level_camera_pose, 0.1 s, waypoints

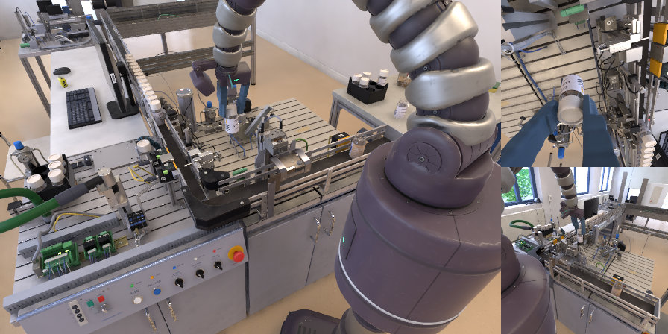R -93 522 916, -11 95 29, -93 1 -38, 42. Camera 1604, 0 64 76, 100 1 0
R477631479489595529407501462042

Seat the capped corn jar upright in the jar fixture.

R461629469487595528409500459033
